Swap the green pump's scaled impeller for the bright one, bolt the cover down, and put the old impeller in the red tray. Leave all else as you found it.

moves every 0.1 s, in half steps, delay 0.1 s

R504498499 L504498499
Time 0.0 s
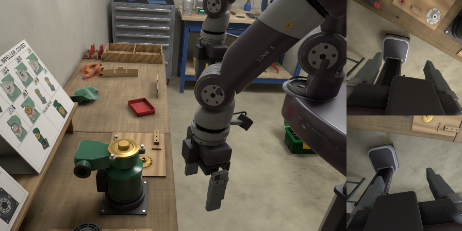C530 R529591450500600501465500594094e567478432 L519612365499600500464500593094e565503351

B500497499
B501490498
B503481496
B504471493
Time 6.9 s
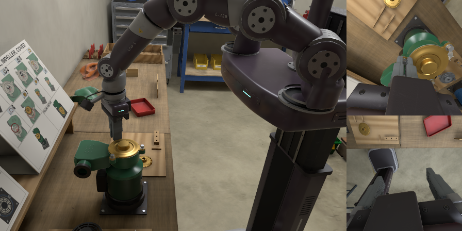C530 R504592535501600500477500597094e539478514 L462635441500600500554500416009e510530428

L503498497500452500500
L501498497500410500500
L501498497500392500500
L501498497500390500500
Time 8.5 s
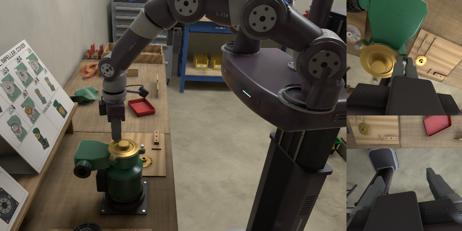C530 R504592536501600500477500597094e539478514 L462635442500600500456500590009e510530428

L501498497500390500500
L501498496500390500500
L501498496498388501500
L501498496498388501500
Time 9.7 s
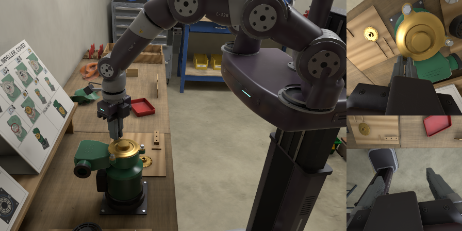C530 R504592536501600500477500597094e539478514 L462635442500600500444500417009e511530428

L503498497500502500515
L503498497500502500508
hold
hold
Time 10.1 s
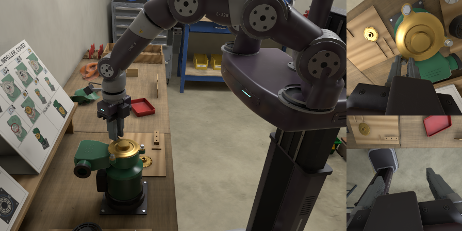C530 R504591535501600500477500597094e539478514 L462635441500600500444500417017e511530428

L502498499500508500500
L502498499500548500500
L502498499501592502500
L502498499501610502500
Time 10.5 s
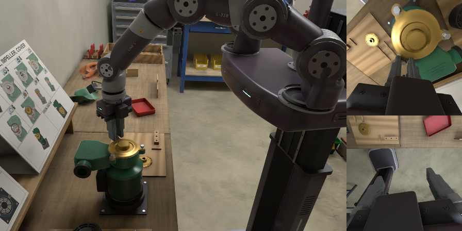C530 R504592536501600500477500597094e539478514 L462635441500600500418500443017e511530428

L504498499500614500500
L503498497500612500500
L501498497502612499500
L504498499502612499500
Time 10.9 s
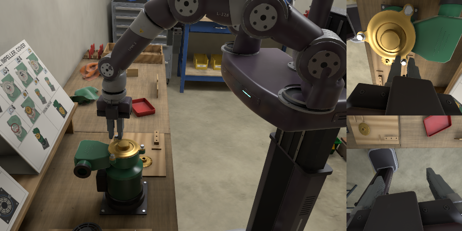C530 R504592536501600500477500597094e539478514 L462635441500600500403500526017e511530428

L504498499500614500500
L502498499500612500500
Re500500500 L502498499500614500500e494496502
L503498497500614500500
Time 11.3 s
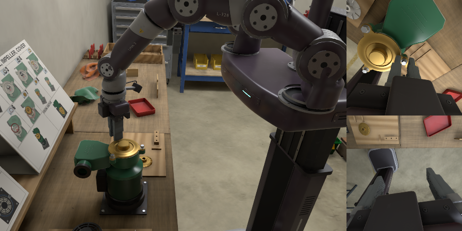C530 R504592536501600500477500597094e539478514 L462634441500600500448500585017e511530428

L503498497500614500500
L502498499502612499500
L502498499502612499500
L504498499500614500500
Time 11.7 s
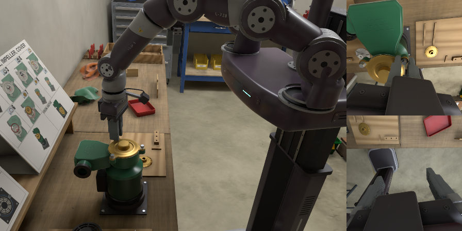C530 R504592535501600500477500597094e539478514 L462635441500600500532500595017e510529428

L502498499501614502500
L502498499500612500500
L503498497500612500500
L503498497500614500500
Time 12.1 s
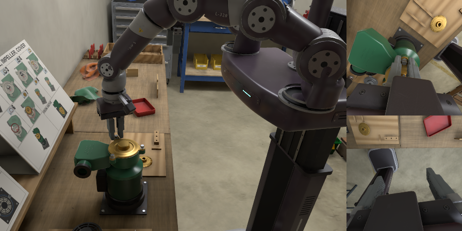C530 R504592536501600500477500597094e539478514 L462635441500600500597500526017e510529428

L504498499500612500500
L502500499500614500500
L502498499503614501500
L504498499502614499500
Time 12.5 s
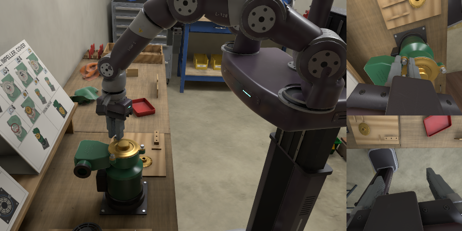C530 R504592536501600500477500597094e539478514 L462635441500600500588500452017e510529428

L503498497500604500500
L501498497501564502500
L502498499501524502483
hold
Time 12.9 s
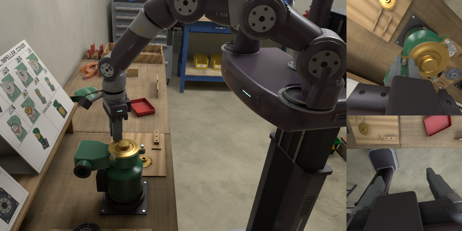C530 R504592536501600500477500597094e539478514 L462635441500600500543500410017e510529428

hold
hold
hold
hold
L501498497500492500500
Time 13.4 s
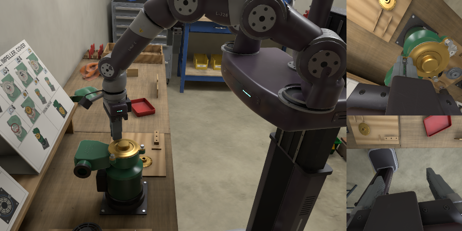C530 R504592536501600500477500597094e539478514 L462635442500600500543500410009e510529428

L501498497500450500500
L501498497500408500500
L501498497500390500500
L501498497500386500500
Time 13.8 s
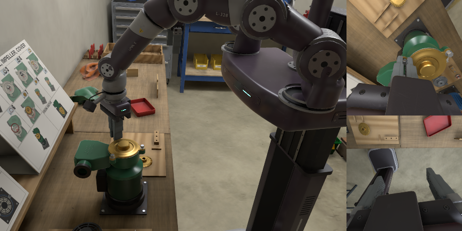C530 R504592536501600500477500597094e539478514 L462635442500600500573500431009e510529428

L501498497500388500500
L501498497500388500500
L501498497500386500500
L501498497500388500500
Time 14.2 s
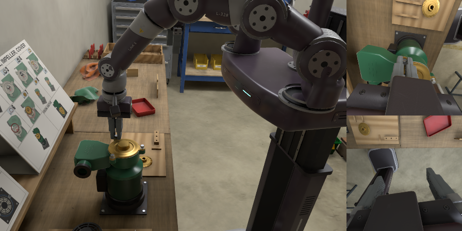C530 R504592536501600500477500597094e539478514 L462635442500600500597500523009e510529428

L501498497499388498500
L501498497499388498500
L501498497498388501500
L501498497498388501500
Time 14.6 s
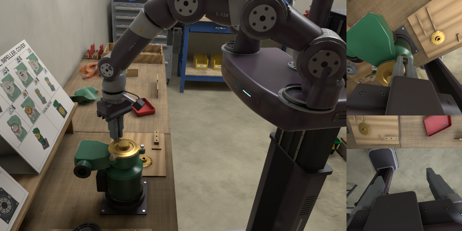C530 R504592536501600500477500597094e539478514 L462635442500600500555500584009e510530428

L501498497500386500500
L501498497500384500500
L501498497500386500500
L501498497500386500500
